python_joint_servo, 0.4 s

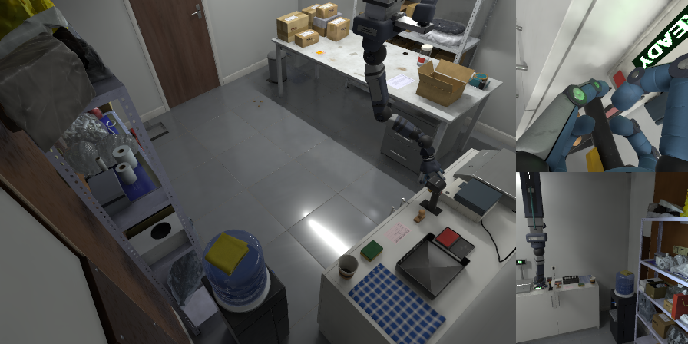R joints -19 11 68 25 -48 8, 473 59 61, 53 -11 -84, 82 -17 55, 7, tips 0 0 146, 23 0 108, 0 23 108, -23 0 108. Torso joints 551. Base. Camera 869 -1265 1430, -60 35 -72, 59 80 -11
arm.servo_j([-0.339, 0.194, 1.192, 0.432, -0.830, 0.144])
arm.gripper.move(0.007)
arm.move_thumb(0.000, 0.000, 0.146)
arm.move_index(0.023, 0.000, 0.108)
arm.move_middle(0.000, 0.023, 0.108)
arm.move_ring(-0.023, 0.000, 0.108)
torso.move(0.551)
base.move(0.000, 0.000, 0.000)

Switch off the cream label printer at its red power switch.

arm.servo_j([-0.317, 0.342, 0.941, 0.420, -0.740, 0.217])
arm.move_thumb(0.000, 0.001, 0.147)
arm.move_index(0.023, 0.000, 0.109)
